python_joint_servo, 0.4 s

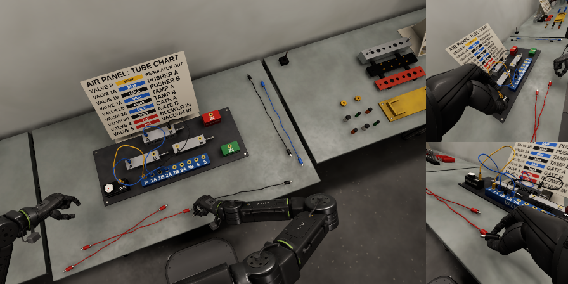R joints 31 64 -84 128 6 -29 88, 327 -96 68, -13 50 -86, 96 30 3, 4, tips 14 27 104, 15 49 106, 6 38 53, -8 35 47, -18 35 43. L joints 39 76 -27 114 109 -70 3, 432 263 334, -24 -34 -91, -82 58 0, 14, tips 12 -21 105, 13 -58 105, 6 -37 63, -9 -34 56, -18 -33 50. Torso joints 849. Base. Camera 188 -123 1220, 33 -11 -94, -34 -94 -1
right.servo_j([0.550, 1.117, -1.459, 2.243, 0.110, -0.511, 1.534])
right.gripper.move(0.004)
right.move_thumb(0.014, 0.027, 0.104)
right.move_index(0.015, 0.049, 0.106)
right.move_middle(0.006, 0.038, 0.053)
right.move_ring(-0.008, 0.035, 0.047)
right.move_little(-0.018, 0.035, 0.043)
left.servo_j([0.689, 1.335, -0.470, 1.987, 1.911, -1.215, 0.052])
left.gripper.move(0.014)
left.move_thumb(0.012, -0.021, 0.105)
left.move_index(0.013, -0.058, 0.105)
left.move_middle(0.006, -0.037, 0.063)
left.move_ring(-0.009, -0.034, 0.056)
left.move_little(-0.018, -0.033, 0.050)
torso.move(0.849)
base.move(0.000, 0.000, 0.000)

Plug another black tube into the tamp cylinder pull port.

right.servo_j([0.983, 0.998, -1.733, 2.246, 0.472, -0.689, 1.019])
right.gripper.move(0.000)
right.move_thumb(0.015, 0.041, 0.100)
right.move_index(0.016, 0.035, 0.100)
right.move_ring(-0.009, 0.037, 0.047)
left.servo_j([0.688, 1.337, -0.469, 1.988, 1.913, -1.214, 0.051])
left.move_index(0.012, -0.059, 0.105)
left.move_ring(-0.009, -0.034, 0.055)
